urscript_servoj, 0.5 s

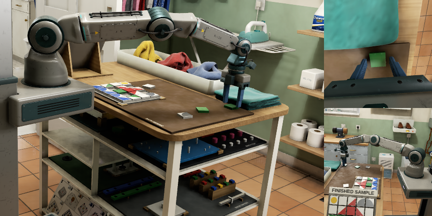R joints 36 77 23 34 -23 72 -17, 686 -355 35, 0 0 -100, -10 -99 0, 57. Torso joints 529. Base. Camera -800 -1265 523, 72 62 -30, 67 -74 8
servoj([0.6247, 1.3378, 0.3968, 0.5897, -0.4025, 1.2601, -0.2941])
rq_move(123)
set_torso([0.529])
set_base([0.000, 0.000, 0.0000])

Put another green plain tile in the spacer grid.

servoj([0.6206, 1.3547, 0.3949, 0.5710, -0.4024, 1.2600, -0.2970])
set_base([0.000, 0.000, -0.0004])
